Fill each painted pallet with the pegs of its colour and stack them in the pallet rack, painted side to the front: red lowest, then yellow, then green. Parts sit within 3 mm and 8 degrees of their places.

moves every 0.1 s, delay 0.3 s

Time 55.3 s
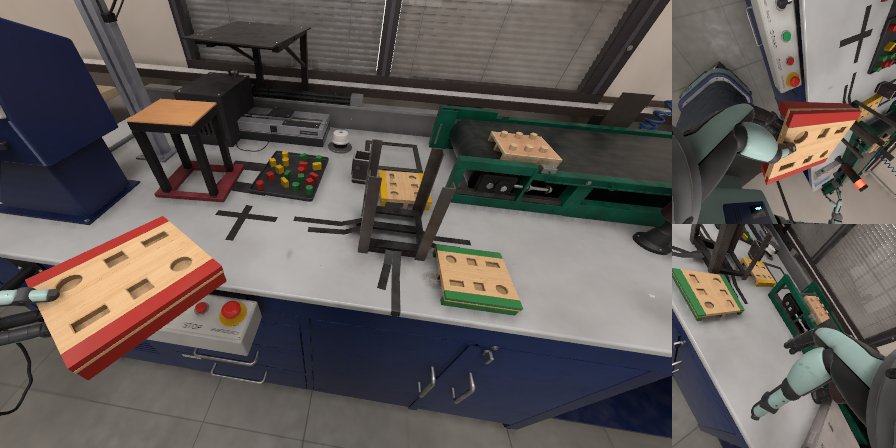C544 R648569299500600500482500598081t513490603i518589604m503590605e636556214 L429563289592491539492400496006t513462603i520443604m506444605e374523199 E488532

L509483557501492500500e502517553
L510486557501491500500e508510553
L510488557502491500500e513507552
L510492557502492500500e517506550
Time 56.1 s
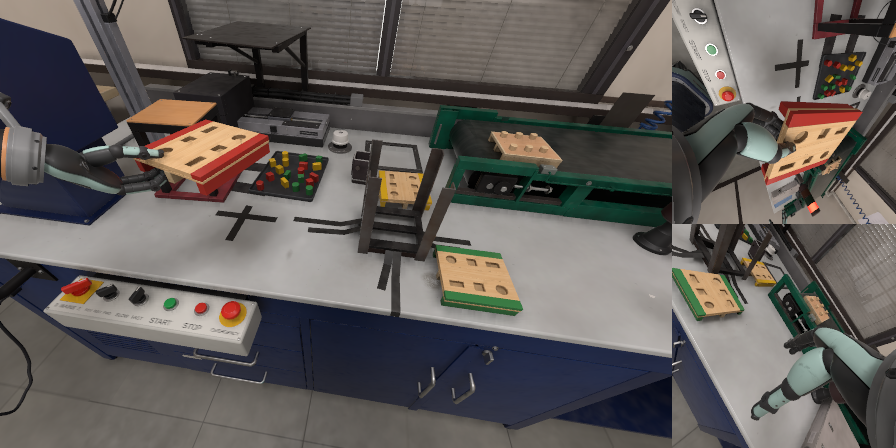C544 R648569299500600500482500598081t513490603i518589604m503590605e636556213 L438552340581490557493401492006t513462603i520443604m506443605e375538244 E488532

L504532521502492500500
L501544509501492500500
L500553501501492500500
L500557496501492500500
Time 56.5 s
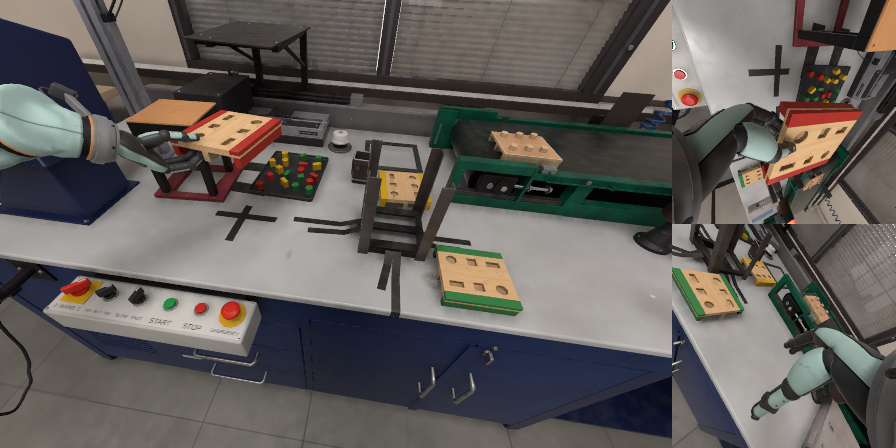C544 R648569298500600500482500598081t513490603i518589604m503590605e635556213 L442558360574490566495401491006t513462603i520443604m506443605e384542259 E488532

L500557494501492501500
L501550494498494502500e505508506
L501542496495496504500
L501535498492498507500
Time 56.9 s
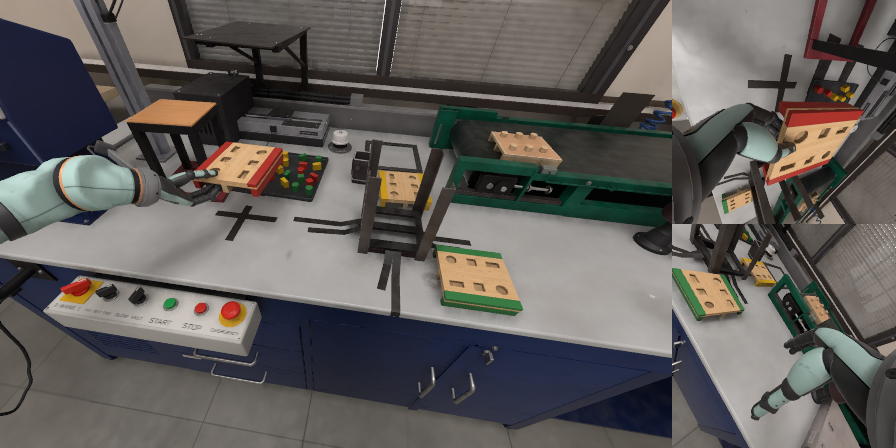C544 R648569298500600500482500598081t513490603i518589604m503590605e636556213 L443580363566489574496401489006t513462603i520443604m506443605e385551260 E488532

L501529499489499509500
L500524500488499509500
L500520500490500508500
L500511500494500505500
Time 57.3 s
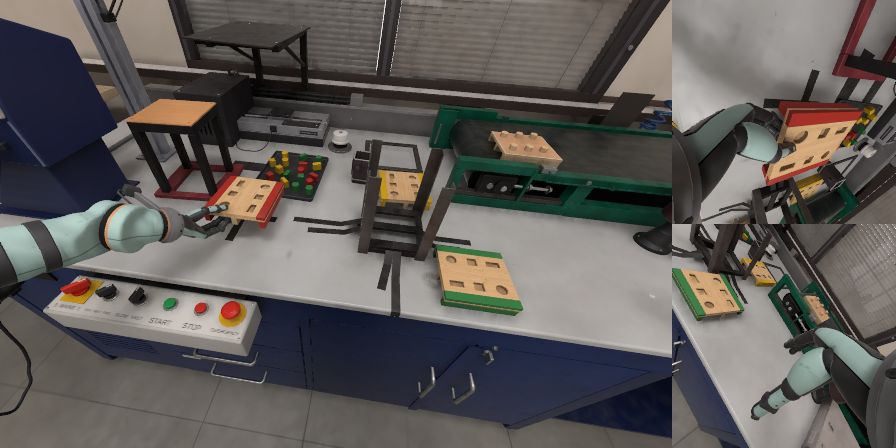C544 R648569298500600500482500598081t513490603i518589604m503590605e636556213 L443601362562499579503400496006t513462603i520443604m506443605e388553264 E488532

L500502499
Lt503476485i498513496m499514494
hold
hold
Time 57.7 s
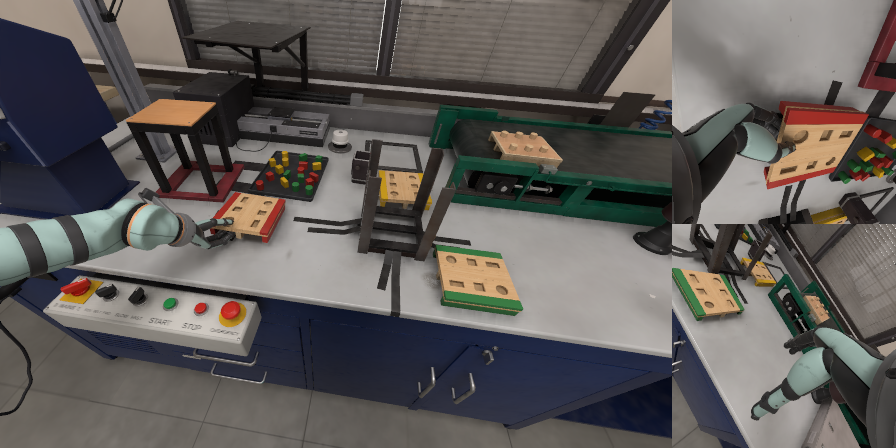C544 R648569298500600500482500598081t513490603i518589604m503590605e635556213 L443611362561517578514402510006t514461603i520442604m506443605e392553268 E488532

R498499500
R496502504500499501500
R493505508500498503500e501506510
R489508514500497505500e501511515
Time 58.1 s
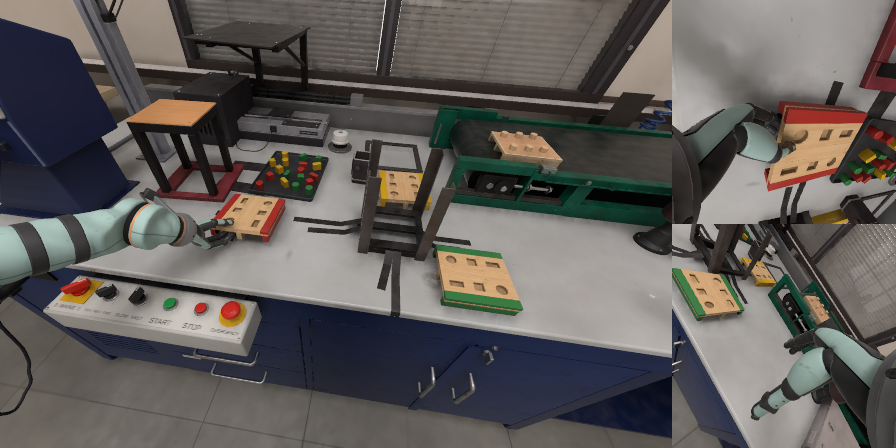C544 R648569298500600500482500598081t513490603i518589604m503590605e635556213 L443611362560517578515402511006t514461602i520442604m506443605e392553269 E488532

R484512519500495506500e502511519
R479513523500494506500e500511523
R475513527500494507500e500512529
R471512531500493507500e499511534 Lt502477486i499514496
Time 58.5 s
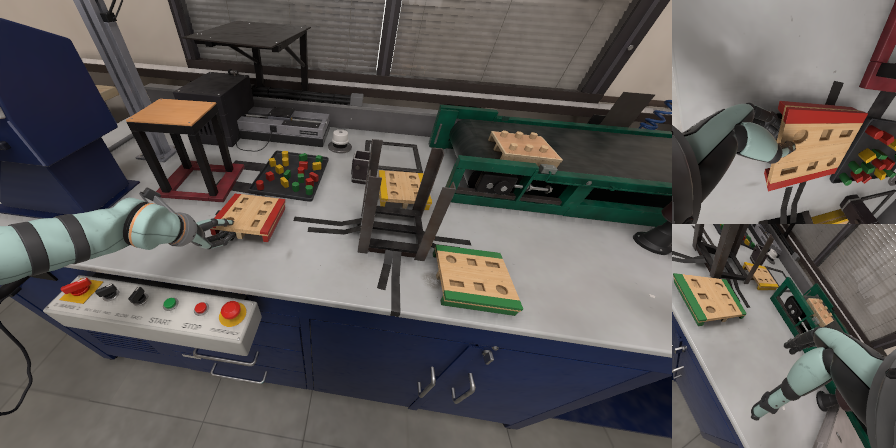C544 R646572303496600500479499598081t513490603i518589604m503590605e636559217 L443611362560517578515402511006t514461602i520442604m506443605e392552269 E488532

R466511534500491507500e497511537
R462507537500491506500e495509540
R459503537500491505500e493505542
R458499537500491504500e491501543
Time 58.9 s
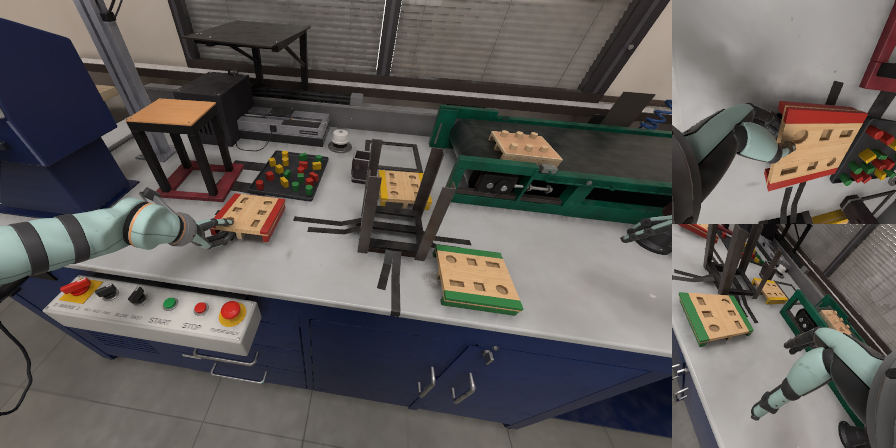C544 R635579315486599498469498595081t513490603i518589604m503590605e636563229 L443611362560517578515402511006t514461602i520442604m506443605e392552269 E488532

R458497536500492503500e489498544
R458495535499494501500e488493541
R460492533499496500500
R463488531500498498500
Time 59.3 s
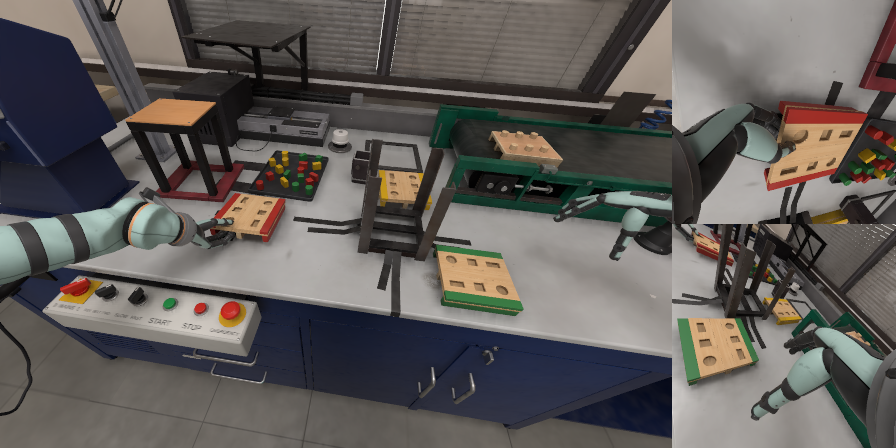C544 R617582332479597493456497590081t513490603i518589604m503590605e633565247 L443611362560517578515402511006t514461602i520442604m506443605e392552268 E488532

R467483528501499497500e485483534
R472480525501501496500e486477528
R478478522502502495500e486476526
R483476520503503494500e487476520
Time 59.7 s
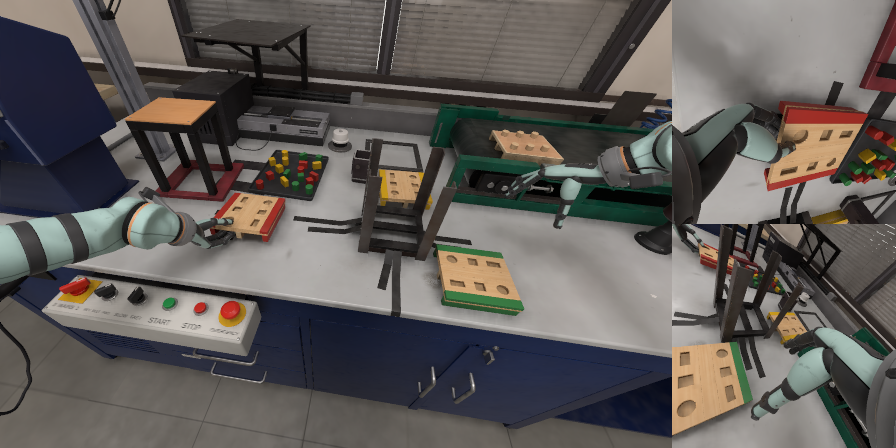C545 R601579347480597489450500586081t513490603i518589604m503590605e628560264 L444611362560517578515402511006t514461602i520442604m506443605e392552268 E488532

R489475518503504494500e487475518 Lt501477487
R494473515503505495500e489475512
R498474512504506495500e491477509
R501475509504506495500e493479506
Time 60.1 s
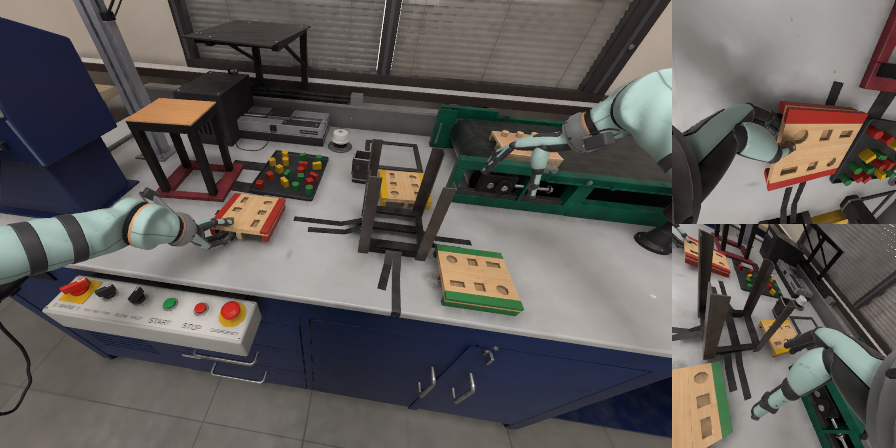C545 R591571358488599490452503587081t513490603i518589604m503590605e622549275 L444611362560517578515402511006t514461602i520442604m506443605e392552268 E488532

R503475507504506496500e493481504 Le502502502
R504478505503505496500e493484502
R505481503503505497500e495487502
R505484502503504498500e496490502
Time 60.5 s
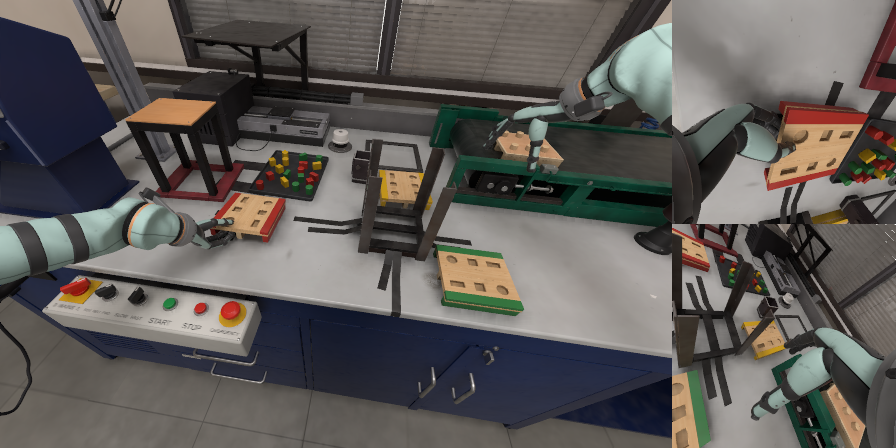C545 R591560365495600494459503591081t513490603i518589604m503590605e619538278 L444611362560517578515402511006t514461603i520442604m506443605e392552268 E488532

R504488501502503499500e497493500
R503492500501502499500e497496501
R501495499501501499500
hold
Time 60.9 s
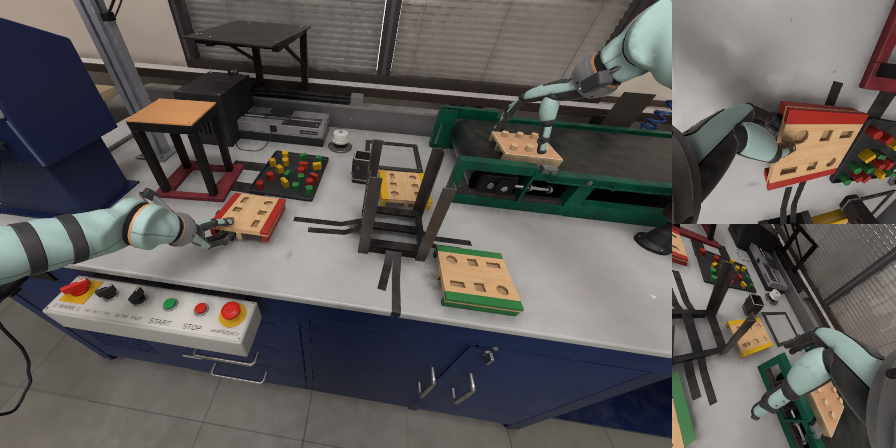C544 R593553367499600499466501594081t513490603i518589604m503590605e617532278 L444611362560517578515402510006t514461603i520442604m506443605e392552268 E488532

hold
hold
hold
hold
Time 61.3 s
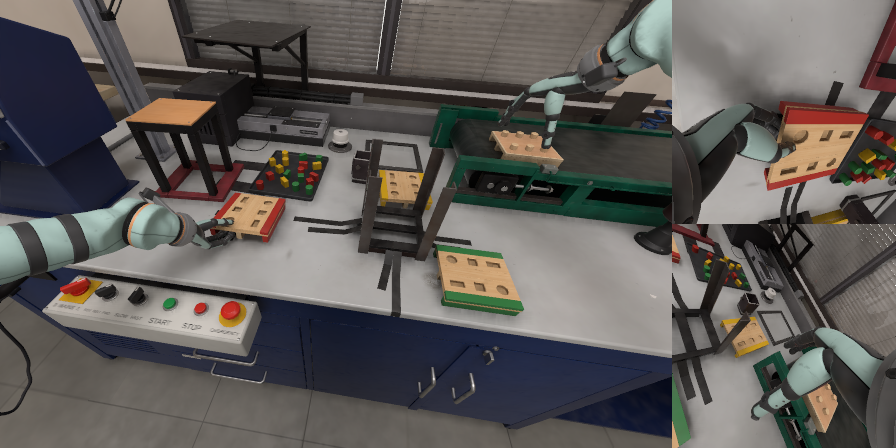C545 R594551367500600500468500595081t513490603i518589604m503590605e617530278 L444611362560517578515402510006t514461603i520442604m506443605e392552268 E488532

R499497497
R499496497
hold
R499498498
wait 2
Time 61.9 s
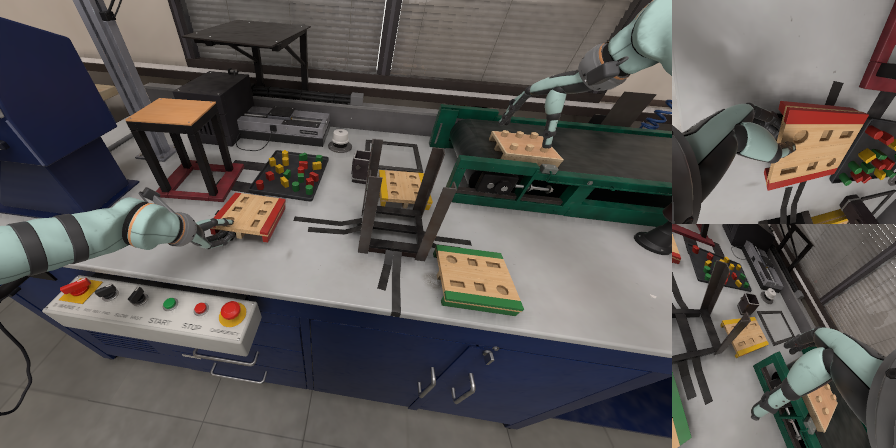C545 R594550367500600500468500595081t513490603i518589604m503590605e617530277 L444611362560517578515402510006t514461603i520442604m506443605e392552268 E488532

hold
Ri501500500
Rm501500500
Ri502500500m502500500 Lt501478487m499515493
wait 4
L500498499499500501500t500478488i498513496m499513494
